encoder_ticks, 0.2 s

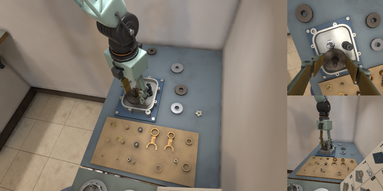R joints 29 39 120 0 21 -3, 607 -315 75, 0 0 -100, -43 -90 0, 75. Torso joints 155. Camera 213 -510 733, 50 20 -84, 23 -97 -10
2373,2497,3408,2044,2289,2016,75,155

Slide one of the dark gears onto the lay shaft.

2373,2497,3408,2043,2288,2017,68,155
